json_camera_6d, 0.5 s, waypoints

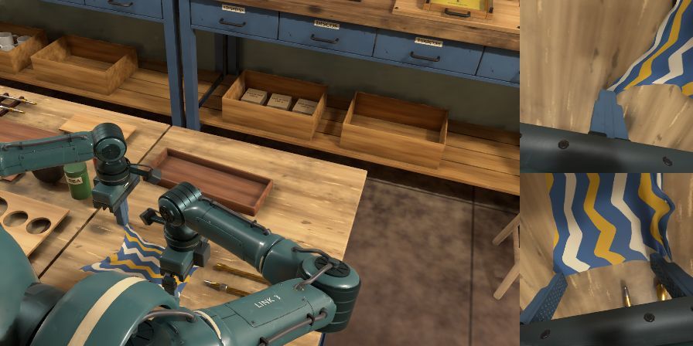R -141 214 1000, -4 77 63, 33 -59 74, 108. L -303 102 1127, -4 78 63, -32 59 -74, 0. Base. Camera 816, 4 -77 -63
{"right": {"position": [-0.141, 0.214, 1.000], "rotation": [-0.942, -0.239, 0.237, 0.334, -0.587, 0.737], "gripper": 0.108}, "left": {"position": [-0.303, 0.102, 1.127], "rotation": [0.947, 0.230, -0.226, -0.320, 0.587, -0.744], "gripper": 0.000}, "base": [0.000, 0.000, 0.000]}

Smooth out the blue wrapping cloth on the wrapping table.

{"right": {"position": [-0.140, 0.218, 1.002], "rotation": [-0.942, -0.234, 0.242, 0.335, -0.583, 0.740], "gripper": 0.108}, "left": {"position": [-0.302, 0.096, 1.139], "rotation": [0.947, 0.230, -0.224, -0.319, 0.589, -0.743], "gripper": 0.000}, "base": [0.000, 0.000, 0.000]}
